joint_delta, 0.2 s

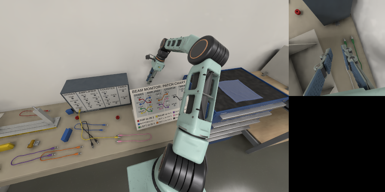R joints 39 50 39 70 -7 69 -92, 624 -79 207, 5 37 -93, 99 -10 1, 28. Torso joints 418. Base. Head -14 46. Camera -1 115 706, 67 -17 -72, -25 -97 0

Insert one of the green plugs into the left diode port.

R470572483450477481474500 B500500500 E500500
